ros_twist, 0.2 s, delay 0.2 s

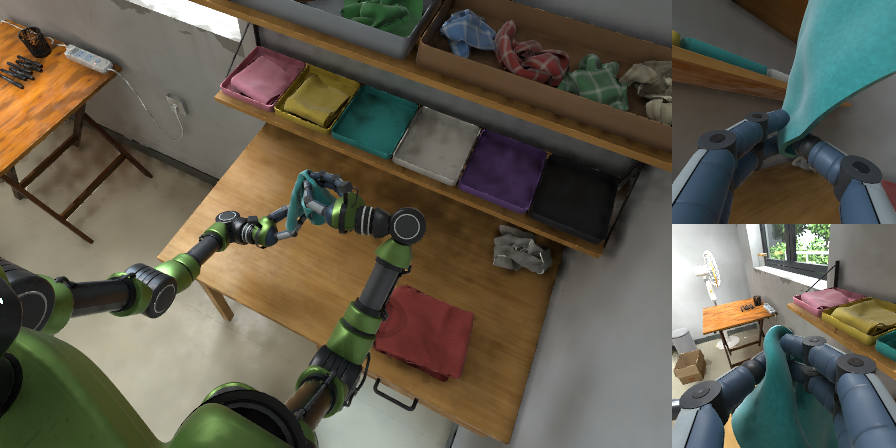R 598 -11 1237, 40 90 -16, 91 -41 0, 0, tips 0 -12 146, 12 5 147, -12 4 146. L 632 55 999, 64 -67 39, -72 -69 0, 0, tips 0 8 146, 12 -4 148, -12 -6 147. Base. Camera 120 -305 2017, 45 22 -86, 46 -89 1

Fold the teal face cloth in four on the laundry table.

right_twist: {linear: {x: 0.012, y: -0.033, z: -0.008}, angular: {x: 0.00, y: 0.00, z: -0.11}}
right_gripper: {position: 0.000}
right_thumb: {thumb_x: 0.000, thumb_y: 0.000, thumb_z: 0.000}
right_index: {index_x: 0.000, index_y: 0.000, index_z: 0.000}
right_middle: {middle_x: 0.000, middle_y: 0.000, middle_z: 0.000}
left_twist: {linear: {x: -0.007, y: 0.023, z: 0.047}, angular: {x: 0.36, y: -0.12, z: 0.06}}
left_gripper: {position: 0.000}
left_thumb: {thumb_x: 0.000, thumb_y: 0.000, thumb_z: 0.000}
left_index: {index_x: 0.000, index_y: 0.000, index_z: 0.000}
left_middle: {middle_x: 0.000, middle_y: 0.000, middle_z: 0.000}
cmd_vel: {linear: {x: 0.000, y: 0.000}, angular: {z: 0.00}}
